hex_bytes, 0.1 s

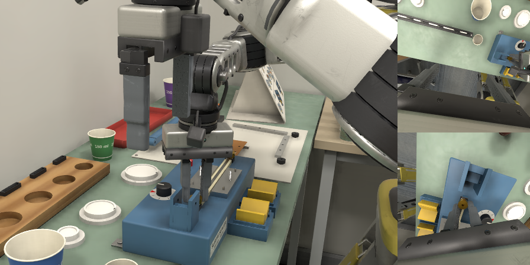R 8 355 723, 0 100 0, -98 0 -20, 21. L -34 149 477, 0 100 0, 31 0 95, 110. Base. Camera 1261, 1 32 95, 100 -4 0

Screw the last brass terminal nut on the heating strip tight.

7FD7F48007FD8059A4D67800800800800800800000800800800
